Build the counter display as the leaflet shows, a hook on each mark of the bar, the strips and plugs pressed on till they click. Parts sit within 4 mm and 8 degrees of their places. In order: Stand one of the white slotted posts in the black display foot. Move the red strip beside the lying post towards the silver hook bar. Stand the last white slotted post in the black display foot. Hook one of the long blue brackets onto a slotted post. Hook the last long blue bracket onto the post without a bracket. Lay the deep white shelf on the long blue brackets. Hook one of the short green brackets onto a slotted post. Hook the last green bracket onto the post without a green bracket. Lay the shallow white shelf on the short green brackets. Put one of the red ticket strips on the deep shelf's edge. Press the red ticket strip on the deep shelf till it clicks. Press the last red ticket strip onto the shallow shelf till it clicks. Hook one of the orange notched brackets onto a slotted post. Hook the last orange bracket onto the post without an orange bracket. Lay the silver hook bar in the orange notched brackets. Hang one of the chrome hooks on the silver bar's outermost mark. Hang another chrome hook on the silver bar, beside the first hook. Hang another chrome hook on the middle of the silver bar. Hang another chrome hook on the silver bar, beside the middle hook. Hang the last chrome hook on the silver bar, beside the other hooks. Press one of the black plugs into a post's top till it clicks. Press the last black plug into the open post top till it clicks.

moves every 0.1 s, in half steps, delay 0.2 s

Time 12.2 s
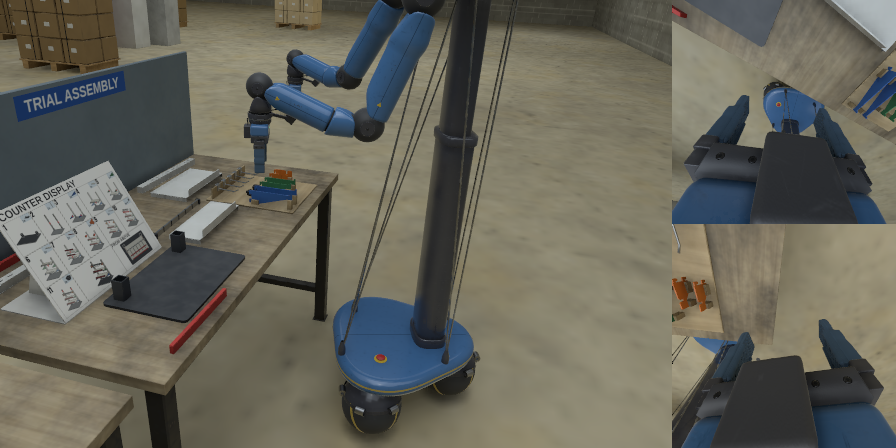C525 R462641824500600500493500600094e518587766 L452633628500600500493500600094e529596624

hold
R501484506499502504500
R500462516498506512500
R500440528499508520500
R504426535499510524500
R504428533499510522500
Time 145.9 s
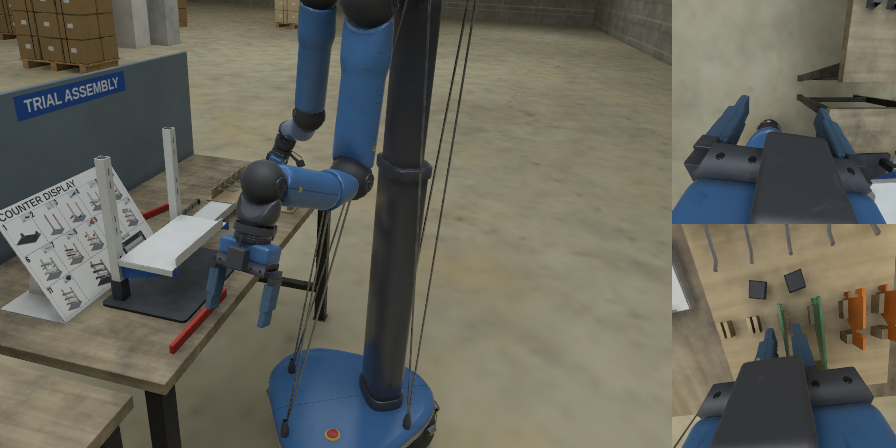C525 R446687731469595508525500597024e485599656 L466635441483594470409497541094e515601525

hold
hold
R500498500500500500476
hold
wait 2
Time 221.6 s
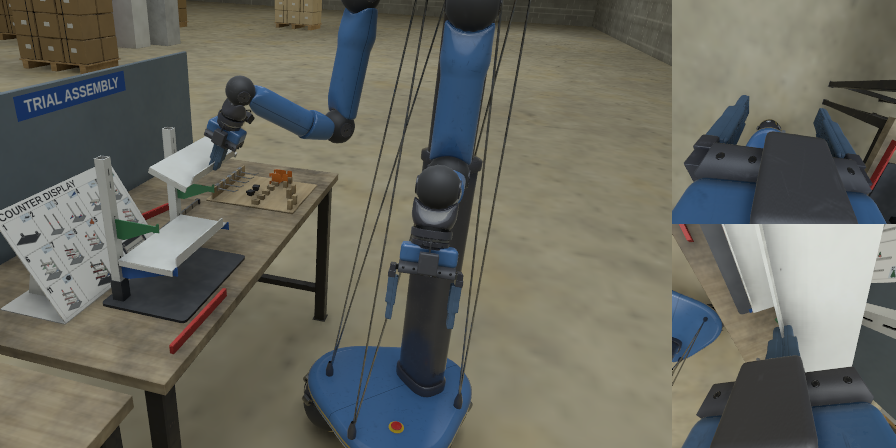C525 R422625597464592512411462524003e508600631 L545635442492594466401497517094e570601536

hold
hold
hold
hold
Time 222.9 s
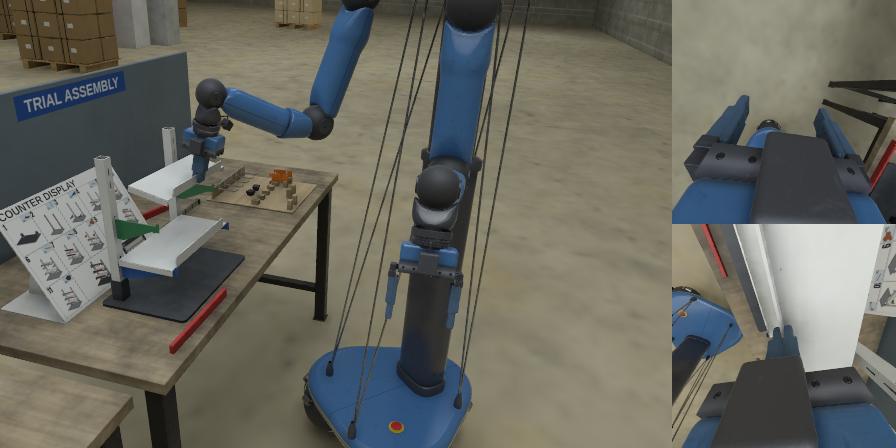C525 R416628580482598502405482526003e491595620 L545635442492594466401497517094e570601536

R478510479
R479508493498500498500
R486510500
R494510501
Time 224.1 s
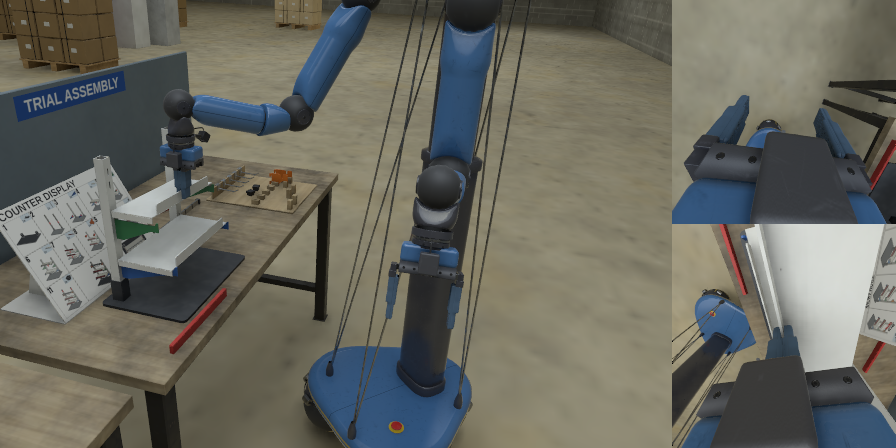C525 R409635569499600496403500526003e478588613 L545635442492594466401497517094e570601536

R496502499506500503500
R496504499506500503500
R496504503
R497506506502500502500
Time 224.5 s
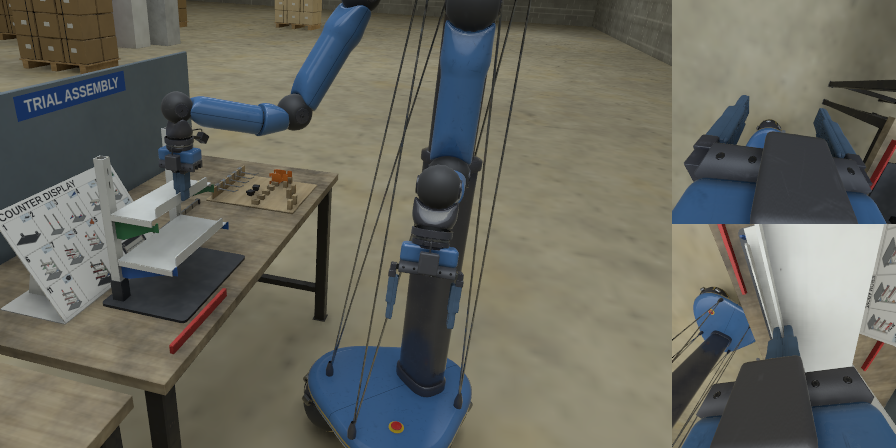C525 R409637569499600499403499526003e477587612 L545635442491594466401497517094e570601536

R499508506502500502500
R499508506
hold
R499500504
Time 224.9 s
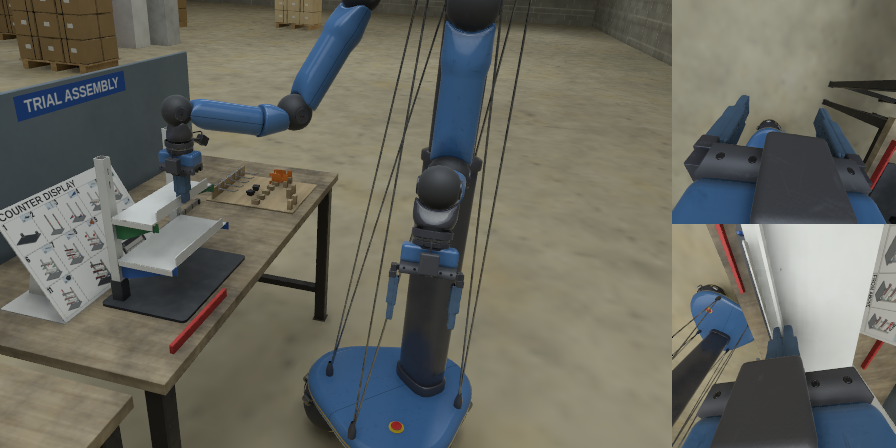C525 R409638569499600500403499526003e478587612 L545635442491594466401497517094e570601536

hold
hold
hold
R498500502500500500519
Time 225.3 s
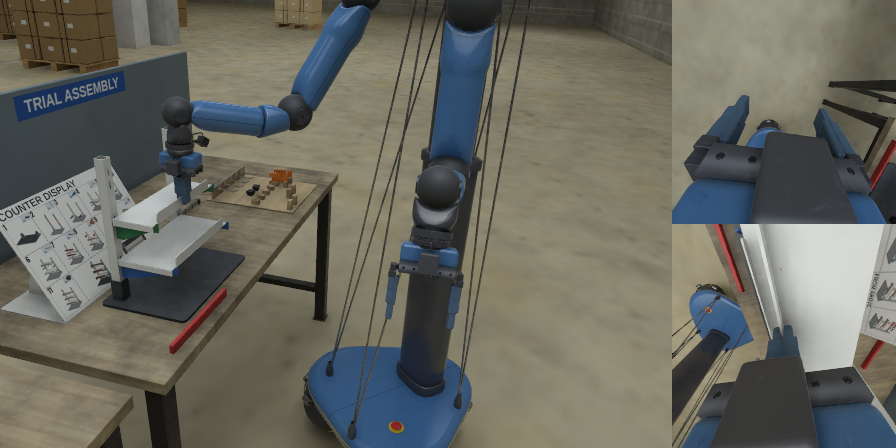C525 R410639569499600501403499526003e478587612 L545635442492594466401497517094e570601536

hold
hold
R500500502
hold
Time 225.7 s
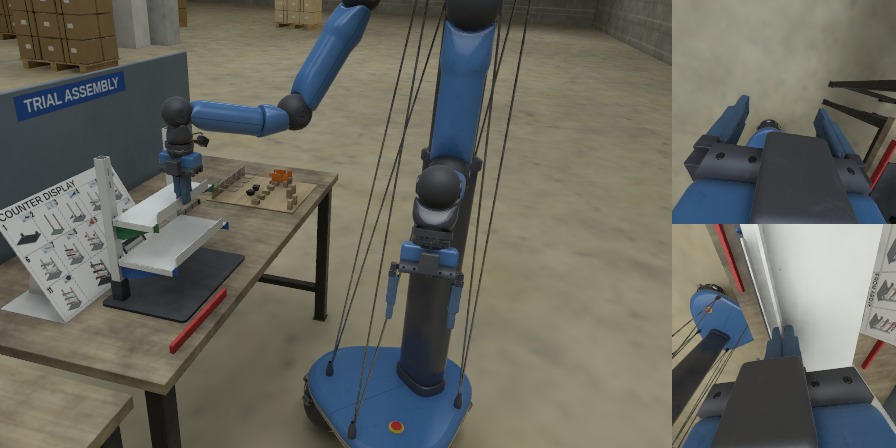C525 R409639569499600501403499526012e478587612 L545635442491594466401497517094e570601536

hold
R502488500
R502468502
R511452493498500502500
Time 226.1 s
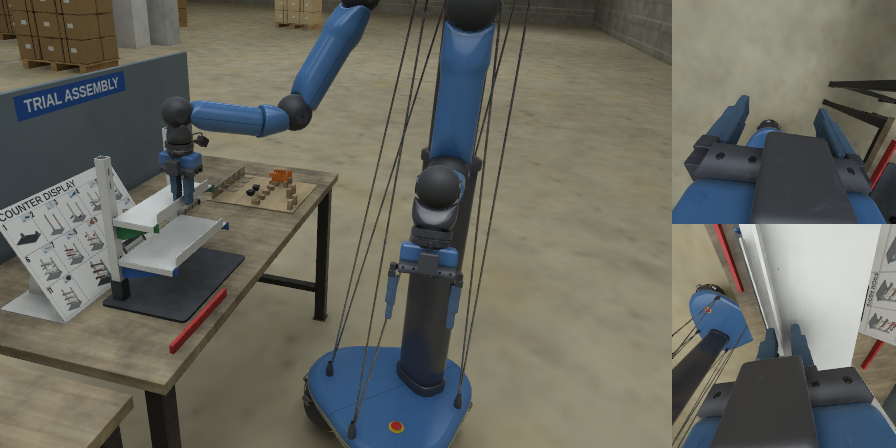C525 R409639569499600501403499526022e478587612 L545635442492594466401497517094e570601536

R529446479494500501500
R547458460488500502500
R560476439479500505500
R568496426475500507500
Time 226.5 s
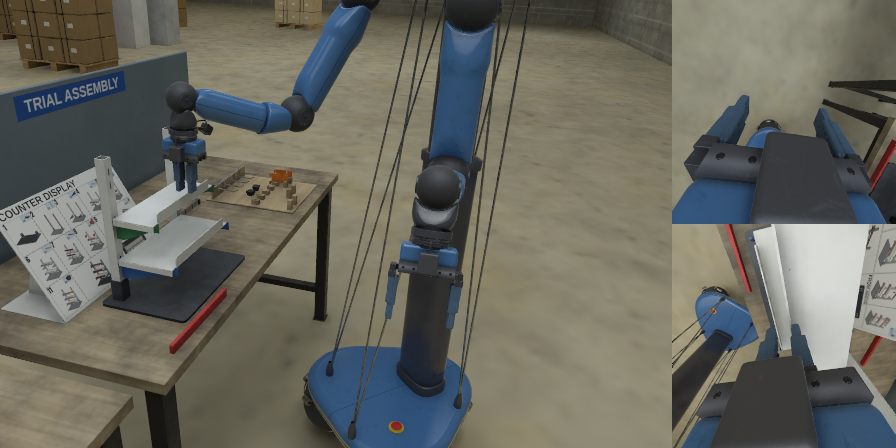C525 R413629566498600497403499526022e479588612 L545635442492594466401497517094e570601536

R569506418473500507500
R560510425477500505500
R544512443483500504500
R525508465488500502500
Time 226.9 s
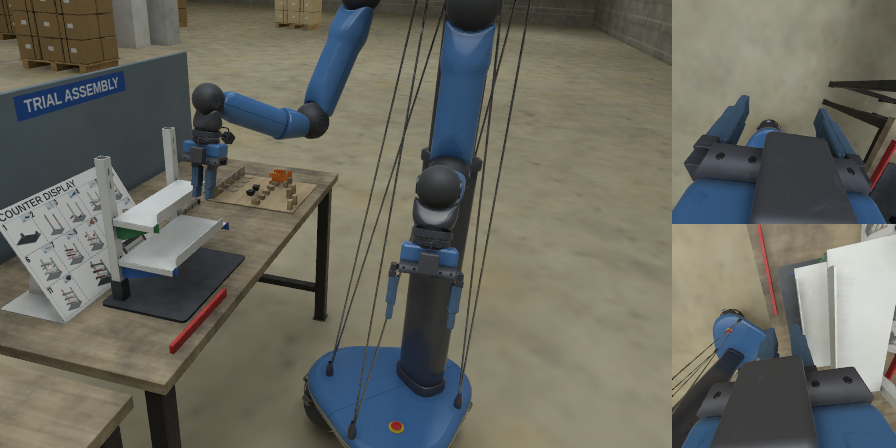C525 R428628550493597479404498526022e489593613 L545635442492594466401497517094e570601536

R510504485
hold
hold
hold
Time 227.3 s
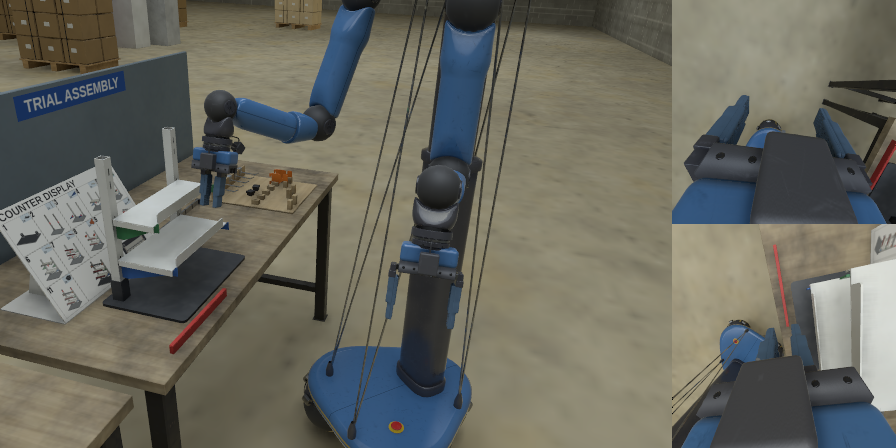C525 R433629543491596472404499527022e494594614 L545635442492594466401497517094e570601536

R502506500e500506500 L500506500e500506500
R502518500e500518500 L500518500e500520500
R500532502e500532500 L500532500e500534500
R500542502e500540500 L500542500e500540500
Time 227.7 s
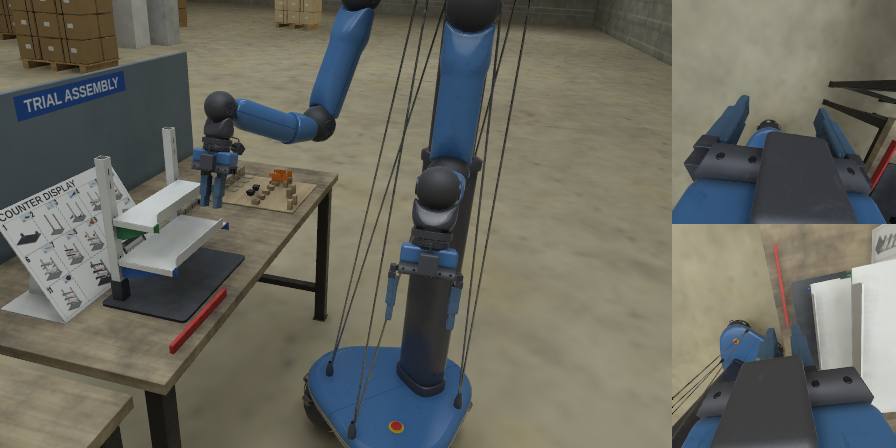C525 R433630543491596472404499527022e494595614 L545636442491594466401497517094e570601536

R500552500e502542500 L500550500e502542502
R500550500e502542500 L500550500e502542502
R500542500e500542500 L502544500e500542502
R500538500e500540500 L502538500e500542500
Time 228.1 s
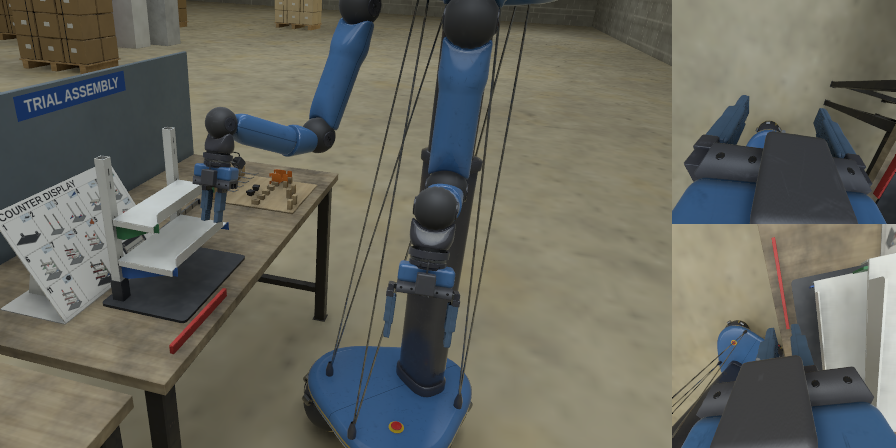C525 R433641544491596472404499527022e494603614 L545646442492594466401497517094e570609536

R500538500e500540500 L500538502e500540500
R500538500e500540500 L500538500e500540500
R500540500e500540500 L500540500e500540500
R500540500e500540500 L500540500e500540500
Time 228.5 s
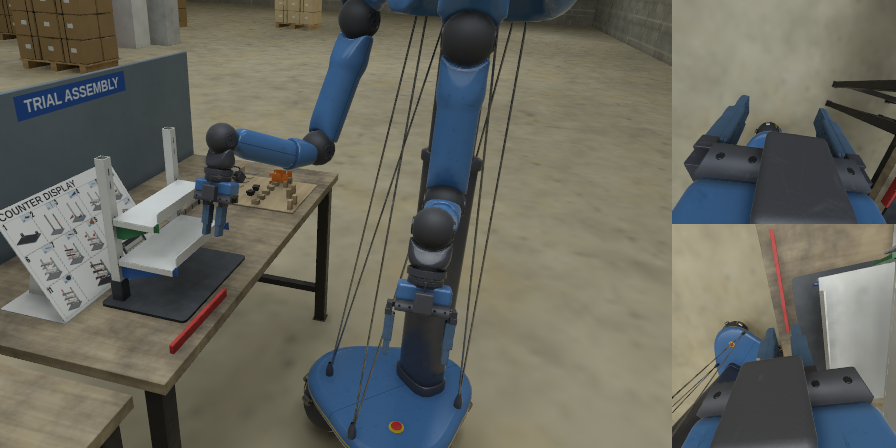C525 R433649544491596472404499527022e494612614 L545656442492594466401497517094e570618537

R500538500e500540500 L500538500e500540500
R500538500e500540500 L500538500e500540500
R500538500e500540500 L500538500e500540500
R500536500e500540500 L500536500e500540500
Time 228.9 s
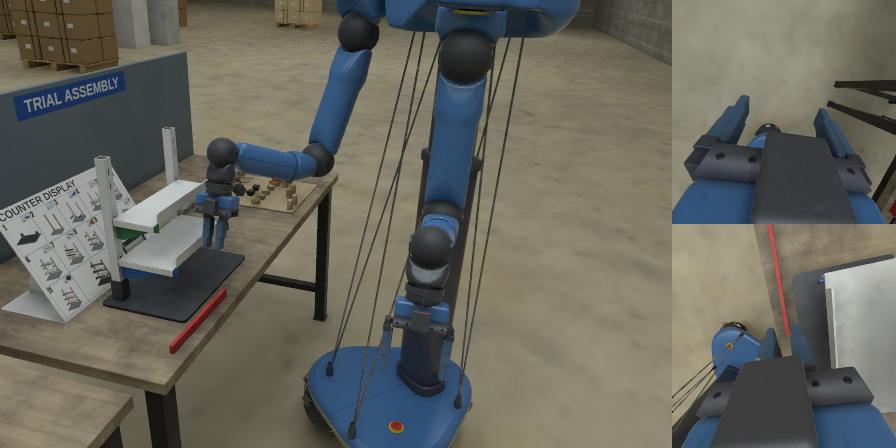C525 R433658543491596472404499527022e494621614 L545664442492594466401497517094e570627537

R500528500e498540498 L500528500e498540498
R500516500e498526498 L500516500e498528498
hold
hold
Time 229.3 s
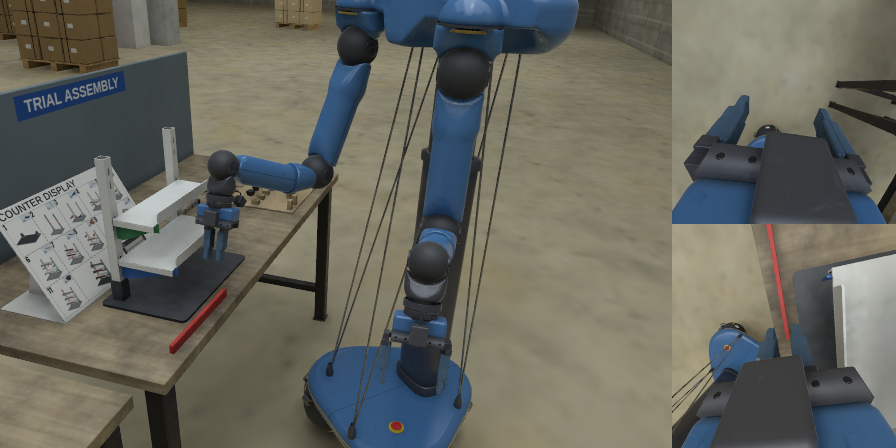C525 R433666543491596472404499527022e494630614 L545672442492594466401497517094e570636536

R502500502
hold
R500500500
R505514495498500500508
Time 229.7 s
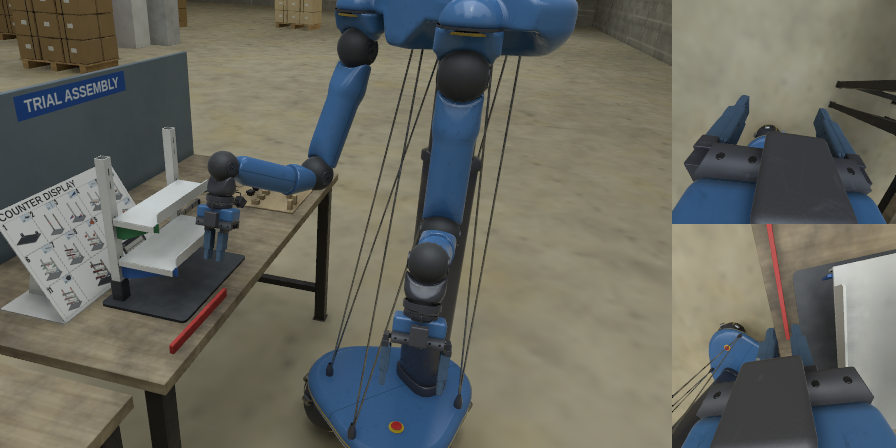C525 R433666544491596472404499527022e494631614 L545672442492594466401497517094e570637536

R512538487496502499500
R516552482494502499500
R516548482494502501500
R512534487494500501500
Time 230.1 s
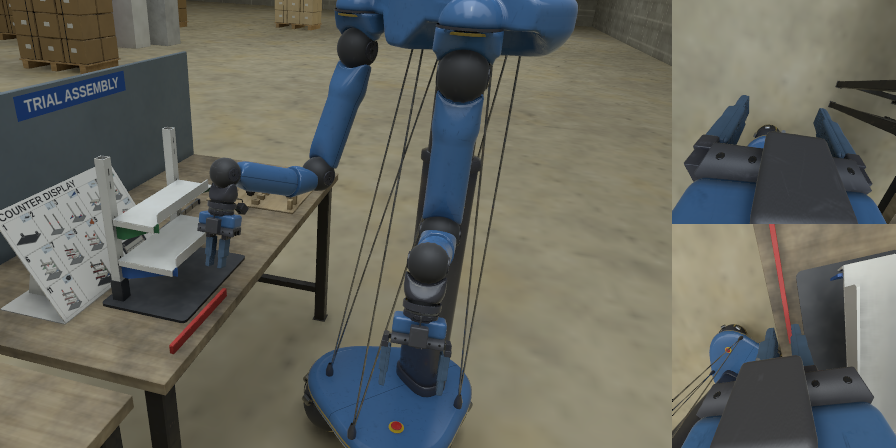C525 R434671542491595471404500527022e495631614 L545672442492594466401497517094e570637536

hold
hold
R500500500
hold
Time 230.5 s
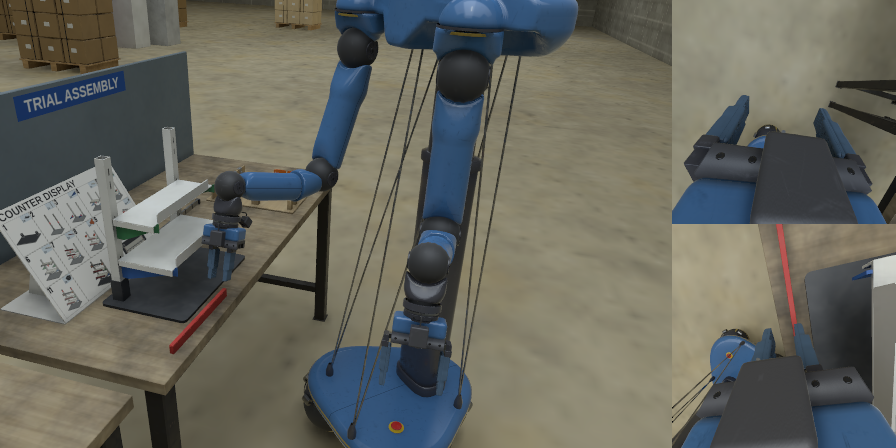C525 R436677539491594467404500527030e497632616 L545672442492594466401497517094e570637536

hold
hold
R488512480
R477526461
R470534450
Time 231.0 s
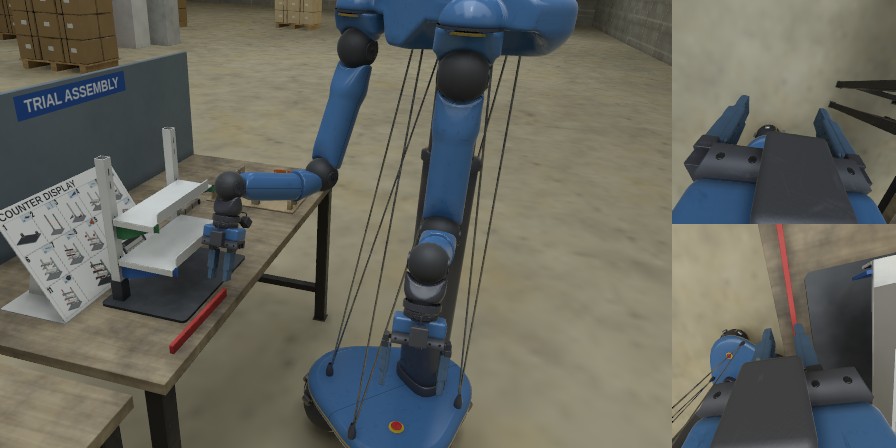C525 R436677539491594467404500527030e496632615 L545672442492594466401497517094e570637536

R466536449 L500500500
R470536452500502502500
R479536461
R489534476
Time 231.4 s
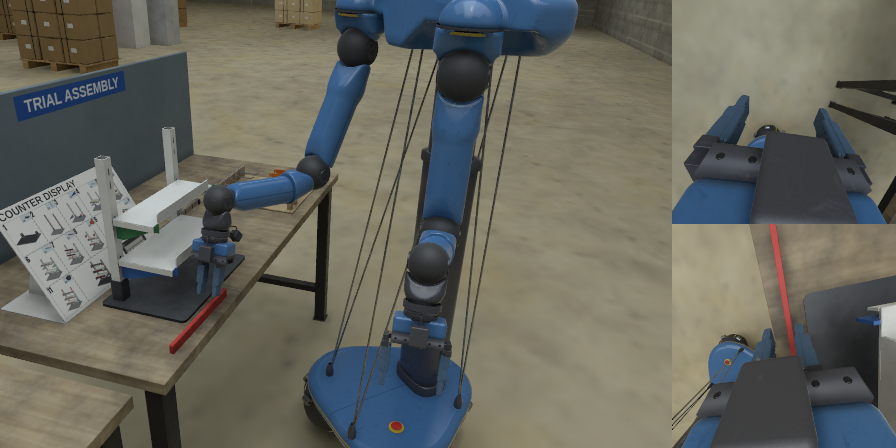C525 R430684529491594468404500527030e490627607 L545672442492594466401497517094e570637536

R495532489500500500500
R499532496
R498530498
R498518500
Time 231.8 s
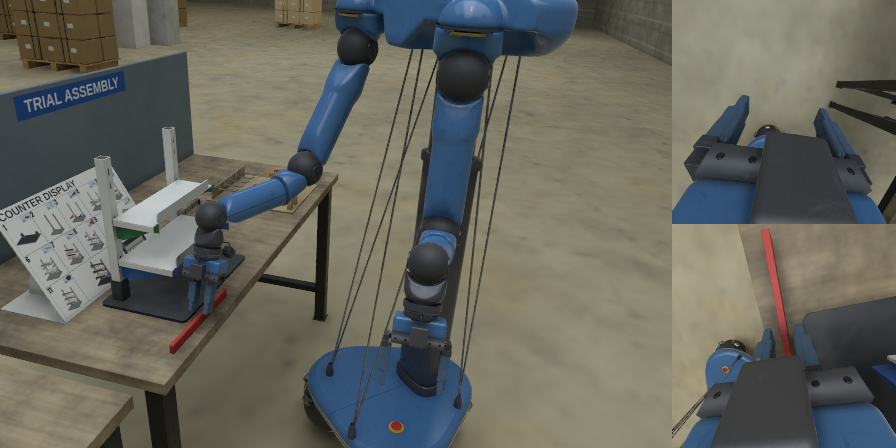C525 R427692523490594468404500528030e486623601 L545672442492594466401497517094e570637536

R500504500
hold
hold
R500500500500500500470
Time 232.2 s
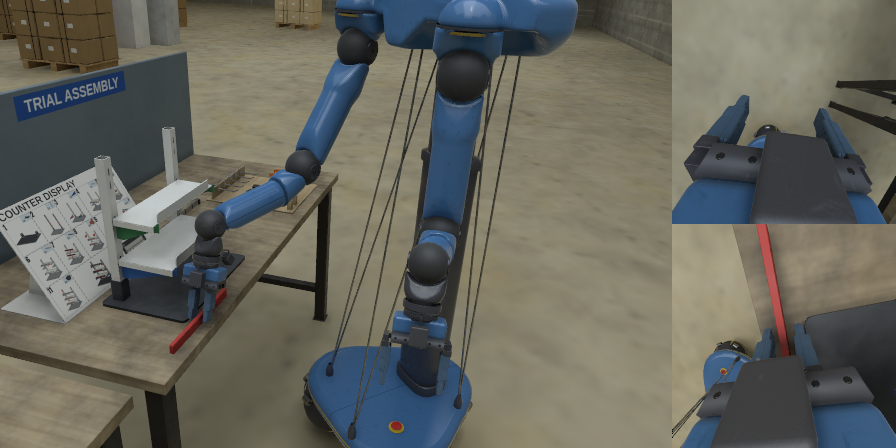C525 R427696523490594468404500528030e485622600 L545672442492594466401497517094e570637536

hold
hold
hold
hold
hold
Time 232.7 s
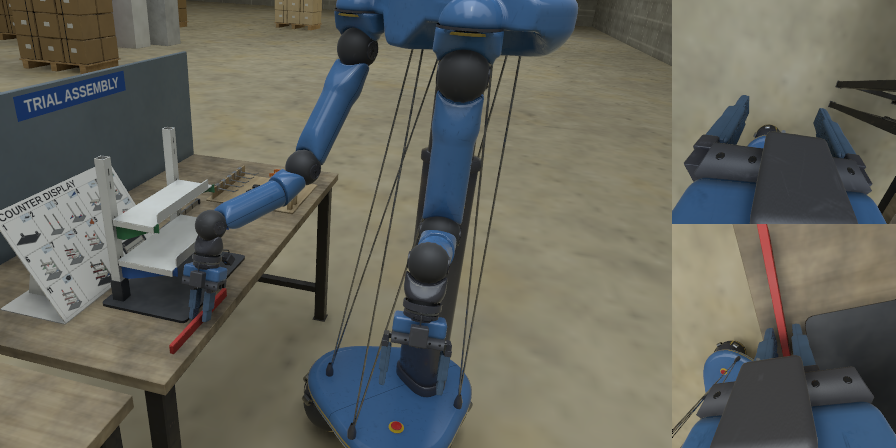C525 R427696523490594468404500528010e485622600 L545672442492594466401497517094e570637536

hold
hold
R502476500
R504450502
R503428508
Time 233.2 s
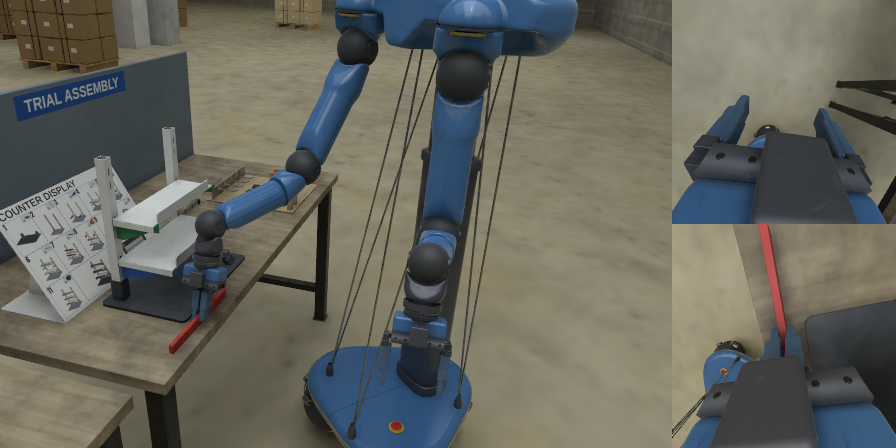C525 R427696523490594468404500528009e485622600 L545672442492594466401497517094e570637536

R503416521
R504422549502500502500
R506438579501498504500
R508446594501498506500
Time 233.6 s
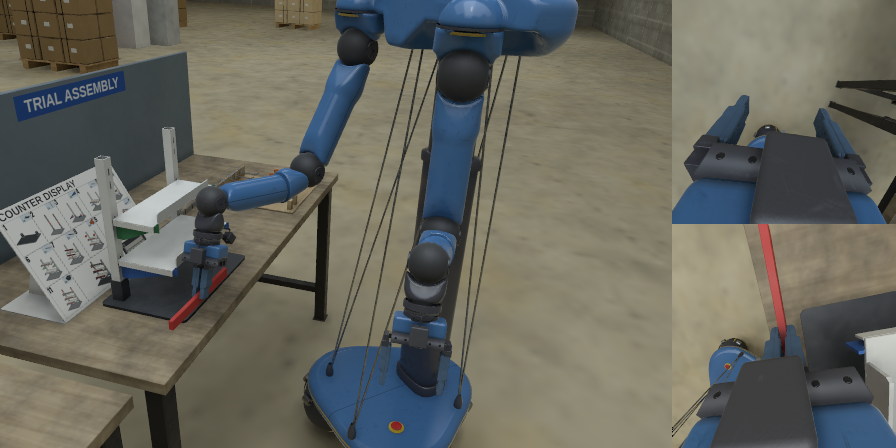C525 R428679526490594468404499528009e488625604 L545672442492594466401497517094e570637536

R510448598
R509450600503500504500
R508452598503500504500
R508452596503498504500
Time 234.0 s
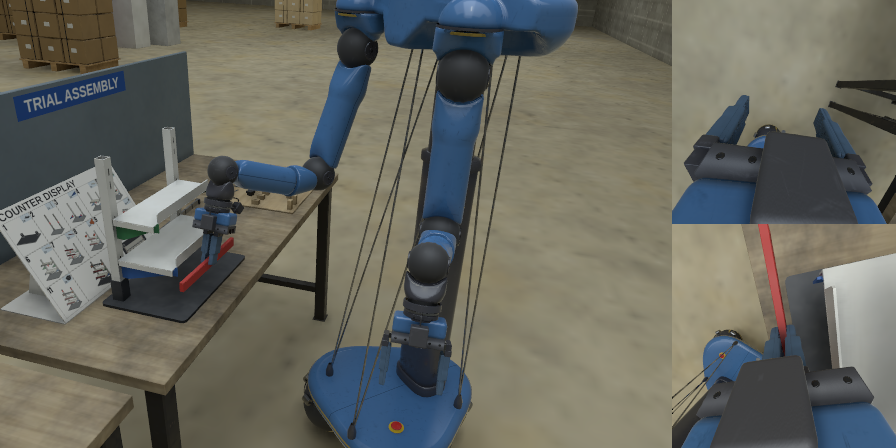C525 R429667547486594468404495527009e495632616 L545672442491594466401497517094e570637536

R510452596503498506500
R510454596
R508456592501500504500
R508464576501500504500
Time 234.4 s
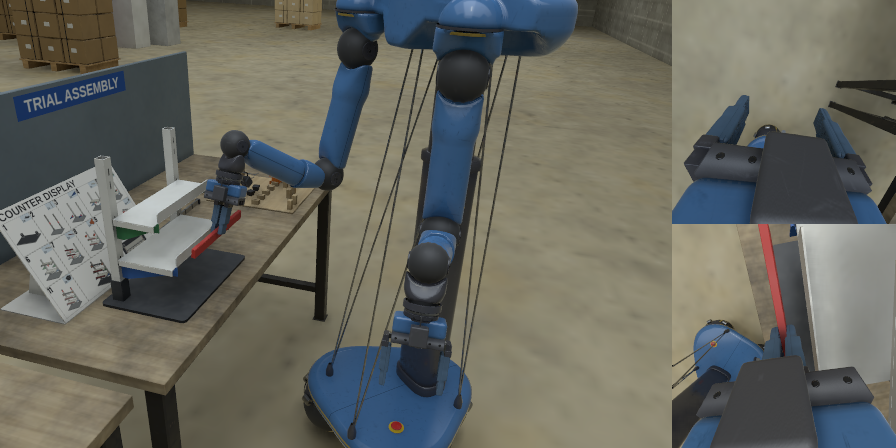C525 R432656568482594469404491527009e502635626 L545672442492594466401497517094e570637536

R507476557504500502500
R502488531
hold
hold
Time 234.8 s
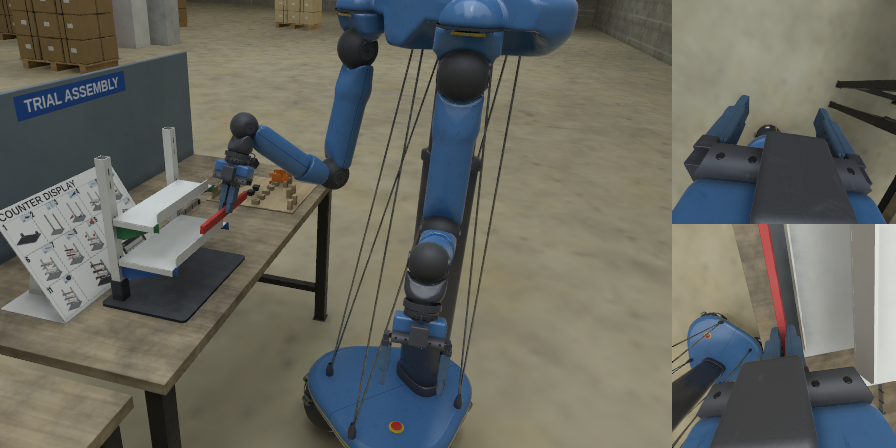C525 R433649583480593470404488526009e506637631 L545672442491594466401497517094e570637536

hold
R483504478498500502500
R466510453496498503500
R457514440494498503500
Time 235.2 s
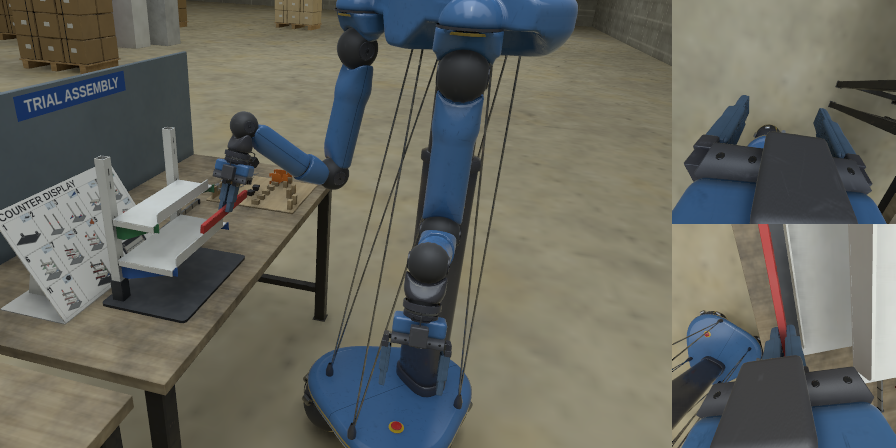C525 R433650582480593471404488526009e506637631 L545672442492594466401497517094e570637536

R455518438494498501500
R462520453496500501500
R473520472496500503500
R485516488
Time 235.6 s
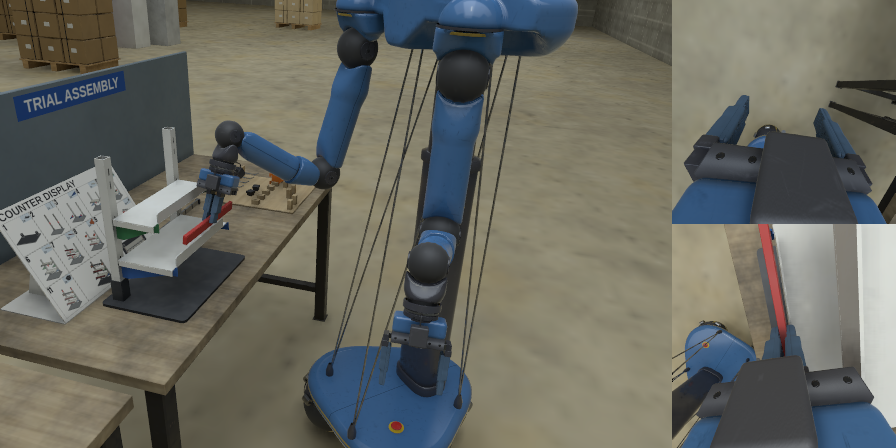C525 R423653570479592467404488525009e499635626 L545672442492594466401497517094e570637536

R494512497
R498506502
R498504502
R496502499
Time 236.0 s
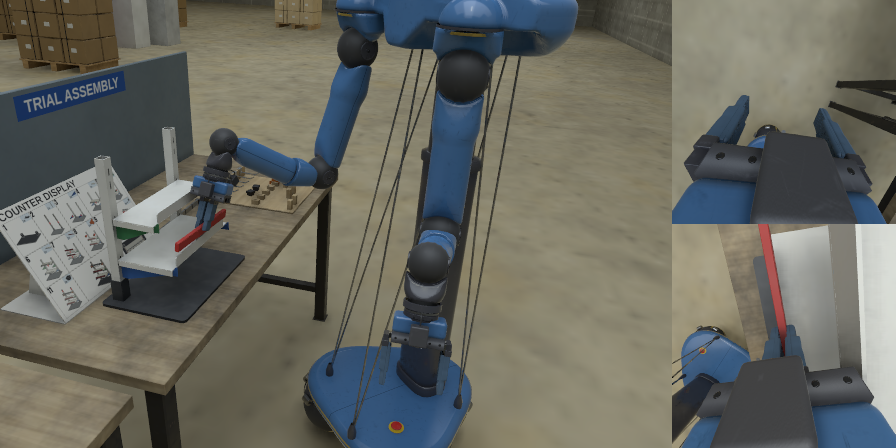C525 R421657567478591466404487526009e497634625 L545672442492594466401497517094e570637536

R496502501
R496500501
R496502501
R498502500
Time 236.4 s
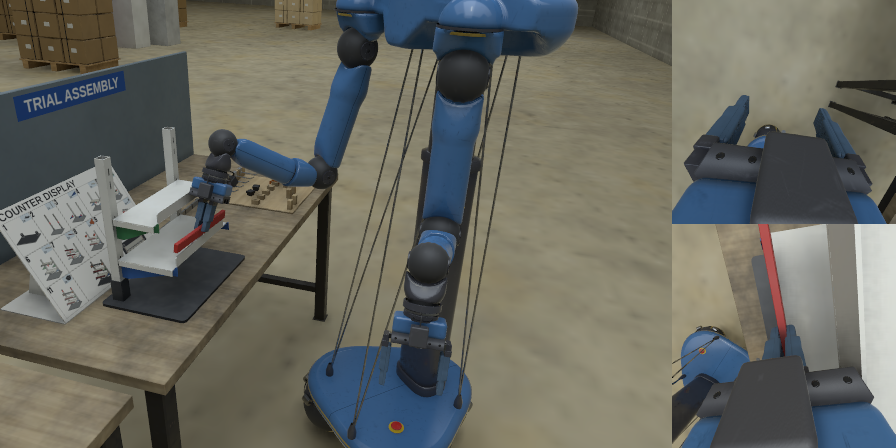C525 R420657567478591466404487526009e497634625 L545672442492594466401497517094e570637536

R500504498
R499504496
R499504494
R497502494
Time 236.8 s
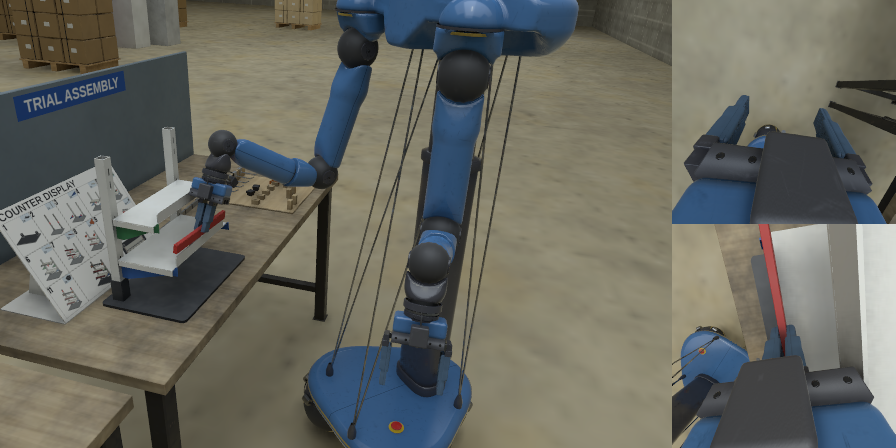C525 R420658567478591466404487526009e497634625 L545672442491594466401497517094e570637536

R497502494
R499502496504500499500
R498504498506500499500
R500504500506500499500
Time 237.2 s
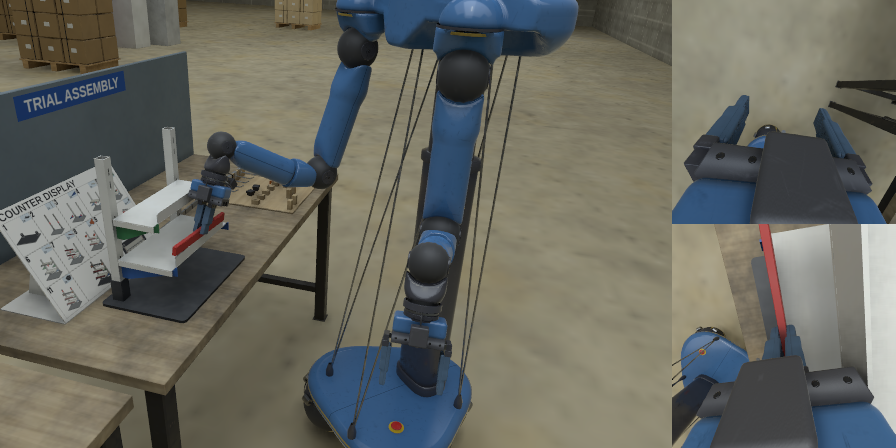C525 R419659566478592466404487526009e496634625 L545672442491594466401497517094e570637536

R500504502506500499500
R499506504
R499504504
R499502504
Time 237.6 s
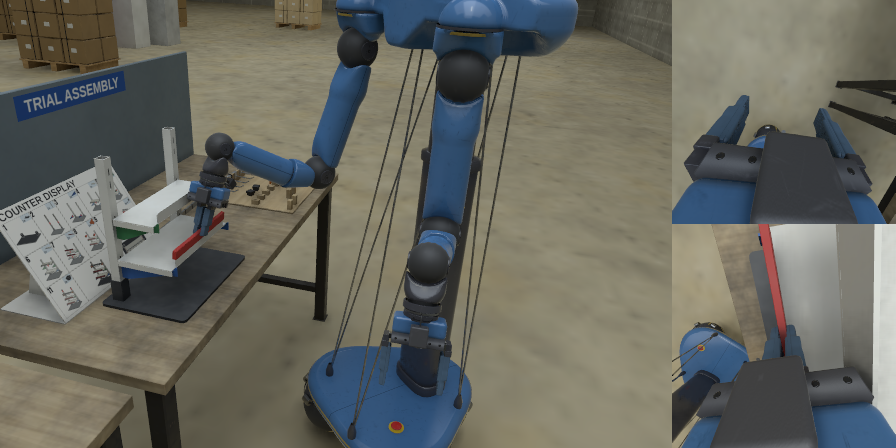C525 R419660566480593471404487526009e495633623 L545672442492594466401497517094e570637536

hold
hold
R499502506502500500500
R499504508
hold
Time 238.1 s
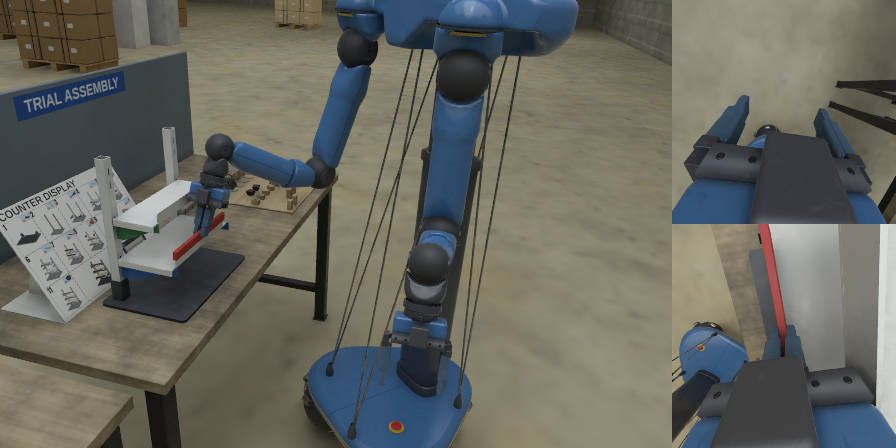C525 R419660566480593471404487526009e495633623 L545672442492594466401497517094e570637536

R498502504
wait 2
R498502502500500500507
R498502500
R496504499
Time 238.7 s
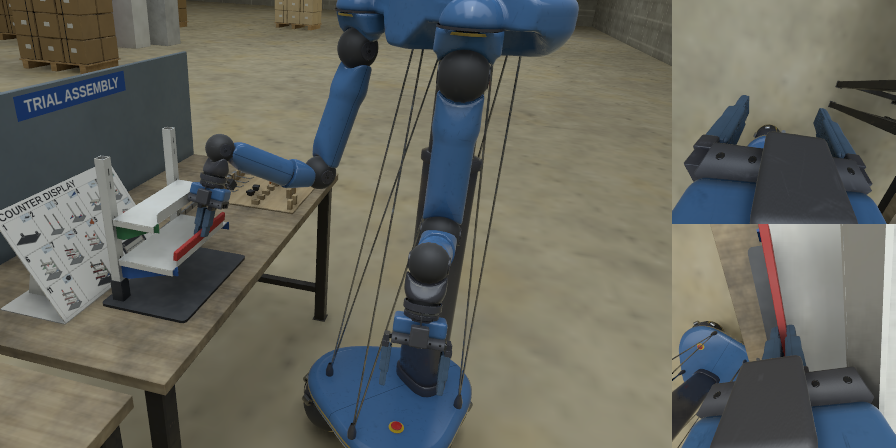C525 R419661567480594471404487526009e496633624 L545672442491594466401497517094e570637536

R494506499
R494508501
R496508501500500500507
R496506501500500500500
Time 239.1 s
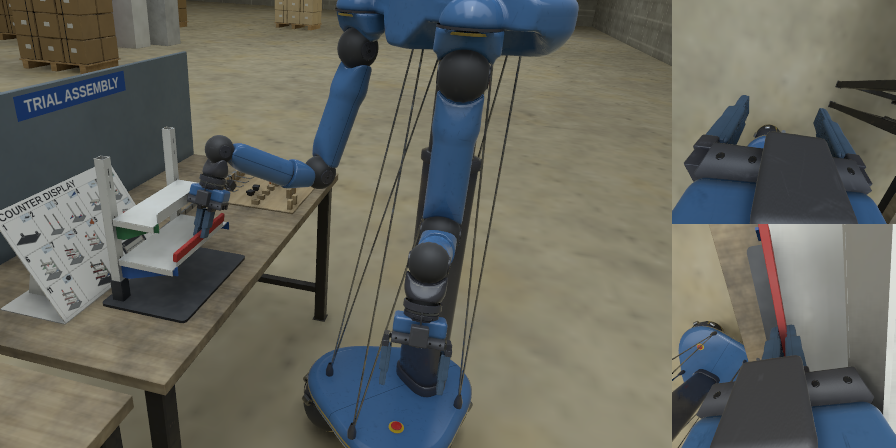C525 R419662567480594471404487526010e495633624 L545672442491594466401497517094e570637536

hold
hold
hold
R498500500
